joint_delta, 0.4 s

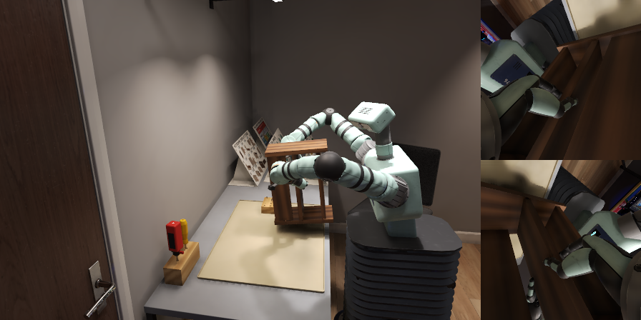R joints 129 74 -120 110 -18 76 -51, 418 -79 264, 11 97 -22, -88 -1 -47, 2, tips 33 32 101, 17 50 105, 3 43 101. L joints 127 66 -114 109 -13 68 -46, 419 20 265, 10 -97 -22, 88 -1 47, 2, tips 33 -33 101, 17 -50 105, 3 -44 101. Torso joints 190. Base. Camera 362 1444 821, 20 -93 -31, -98 -20 -4

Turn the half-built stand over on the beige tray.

R501502497499502495508498t485542468i498463473m501490494 L502501498499503495509498t485459467i499537472m501513491 B500500500
